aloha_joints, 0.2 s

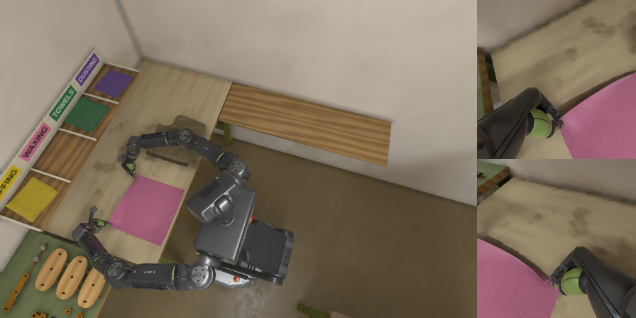R joints 80 23 -95 43 113 -57 20, 631 -132 27, -40 46 -79, 91 10 -40, 0, tips 13 43 124, 17 52 126, 6 45 63, -10 43 56, -22 42 51. L joints 87 21 -109 45 113 -56 21, 629 150 27, -41 -26 -87, -91 9 40, 0, tips 14 -40 125, 17 -50 125, 6 -45 62, -10 -43 56, -22 -42 51. Torso joints 383. Base. Camera -91 194 1429, 13 -39 -91, -95 -31 0
[1.514, 0.364, -1.909, 0.783, 1.978, -0.978, 0.373, 0.00, 0.014, -0.040, 0.125, 0.017, -0.050, 0.125, 0.006, -0.045, 0.062, -0.010, -0.043, 0.056, -0.022, -0.042, 0.051, 1.390, 0.400, -1.656, 0.744, 1.968, -0.989, 0.347, 0.00, 0.013, 0.043, 0.124, 0.017, 0.052, 0.126, 0.006, 0.045, 0.063, -0.010, 0.043, 0.056, -0.022, 0.042, 0.051, 0.383, 0.000, 0.000, 0.000]

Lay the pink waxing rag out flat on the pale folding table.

[1.505, 0.351, -1.905, 0.753, 1.984, -0.986, 0.358, 0.00, 0.016, -0.052, 0.121, 0.019, -0.038, 0.120, 0.006, -0.045, 0.063, -0.010, -0.043, 0.056, -0.022, -0.042, 0.051, 1.386, 0.385, -1.652, 0.714, 1.973, -0.996, 0.331, 0.00, 0.016, 0.054, 0.121, 0.018, 0.041, 0.122, 0.006, 0.045, 0.063, -0.010, 0.043, 0.056, -0.022, 0.042, 0.051, 0.383, -0.001, 0.000, 0.000]
